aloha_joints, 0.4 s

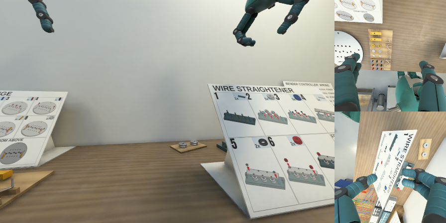R joints 139 77 -92 78 120 -113 12, 458 -315 377, 0 1 -100, 93 37 1, 49, tips 0 -36 135, 12 31 131, -12 31 131. L joints 133 69 -83 71 -65 115 -55, 487 283 377, 0 0 -100, 0 -100 0, 126, tips 0 75 145, 12 -74 147, -12 -74 147. Torso joints 459. Base. Head -9 2. Camera 196 -14 195, 99 -15 -4, -15 -99 0
[2.316, 1.207, -1.452, 1.238, -1.132, 2.011, -0.957, 1.00, 0.000, 0.075, 0.145, 0.012, -0.074, 0.147, -0.012, -0.074, 0.147, 2.428, 1.341, -1.610, 1.359, 2.087, -1.968, 0.206, 0.39, 0.000, -0.036, 0.135, 0.012, 0.031, 0.131, -0.012, 0.031, 0.131, 0.459, 0.000, 0.000, 0.000, -0.155, 0.037]

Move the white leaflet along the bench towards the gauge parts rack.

[2.317, 1.207, -1.452, 1.239, -1.131, 2.012, -0.957, 1.00, 0.000, 0.075, 0.145, 0.012, -0.074, 0.147, -0.012, -0.074, 0.147, 2.343, 1.378, -1.655, 1.236, 1.984, -1.928, 0.331, 0.35, 0.000, -0.031, 0.130, 0.012, 0.030, 0.131, -0.012, 0.030, 0.131, 0.459, 0.000, 0.000, 0.000, -0.155, 0.037]
